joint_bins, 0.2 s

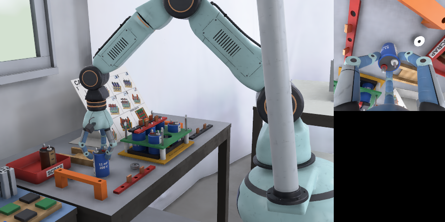R joints -17 30 96 -3 46 24, 488 150 74, 1 0 -100, 100 -8 1, 43, tips 0 -30 146, 25 15 146, -25 14 146. Torso joints 270. Base. Camera -218 948 493, 48 -84 -26, -87 -49 -2

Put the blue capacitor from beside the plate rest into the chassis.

128 121 127 129 136 124 50 128 128 128 128 128 128 128 128 128 128 128 128 128
